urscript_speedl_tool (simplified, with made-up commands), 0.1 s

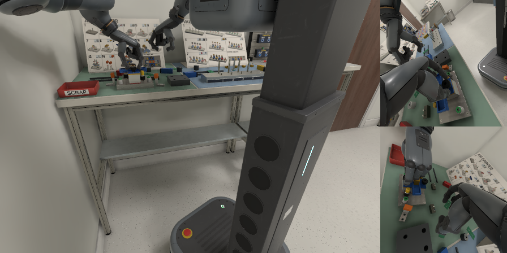R -120 117 917, -1 100 0, -92 -1 40, 21, tips 17 21 108, 26 72 109, 6 44 75, -13 40 67. L -233 160 808, 0 100 0, -91 0 -42, 15, tips 15 -26 123, 26 -70 125, 6 -45 64, -14 -42 57. Base. Camera 1104, 0 48 88, 100 -1 0

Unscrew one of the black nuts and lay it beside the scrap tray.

right: speedl(in_tool([0.000, 0.000, 0.000, 0.00, 0.00, 0.00]), a=5)
right: rq_move(201)
right: set_thumb([0.000, 0.000, 0.000])
right: set_index([0.000, 0.000, 0.000])
right: set_middle([0.000, 0.000, 0.000])
right: set_ring([0.000, 0.000, 0.000])
left: speedl(in_tool([0.003, -0.007, -0.003, 0.03, -0.01, 1.93]), a=5)
left: rq_move(224)
left: set_thumb([0.010, -0.032, 0.000])
left: set_index([0.003, 0.032, 0.000])
left: set_middle([0.000, 0.001, 0.051])
left: set_ring([0.000, 0.005, 0.045])
set_base([0.000, 0.000, 0.00])
